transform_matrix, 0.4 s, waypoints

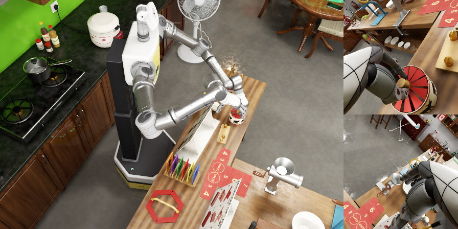R 559 -401 642, 0 0 -100, 100 0 0, 104, tips 9 -10 133, 25 112 135, 6 113 135, -11 113 131. L 698 46 95, 0 0 -100, -65 76 0, 19, tips 15 -32 134, 25 -67 136, 7 -67 135, -11 -43 71. Base. Camera 388 -1394 1898, -7 60 -80, 99 13 1
right matrix: 0.000 1.000 -0.003 0.559 1.000 0.000 0.000 -0.401 0.000 -0.003 -1.000 0.642; gripper: 0.104; thumb: 0.009 -0.010 0.133; index: 0.025 0.112 0.135; middle: 0.006 0.113 0.135; ring: -0.011 0.113 0.131
left matrix: -0.762 -0.648 0.002 0.698 -0.648 0.762 0.004 0.046 -0.004 0.002 -1.000 0.095; gripper: 0.019; thumb: 0.015 -0.032 0.134; index: 0.025 -0.067 0.136; middle: 0.007 -0.067 0.135; ring: -0.011 -0.043 0.071
base: 0.000 0.000 0.000

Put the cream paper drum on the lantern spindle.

right matrix: -0.001 1.000 -0.002 0.559 1.000 0.001 -0.001 -0.400 -0.001 -0.002 -1.000 0.643
left matrix: -0.763 -0.646 -0.004 0.698 -0.646 0.763 -0.001 0.046 0.004 0.002 -1.000 0.100; gripper: 0.001; thumb: 0.016 -0.038 0.134; index: 0.026 -0.062 0.135; middle: 0.007 -0.064 0.135; ring: -0.011 -0.044 0.072
base: 0.000 0.000 0.001
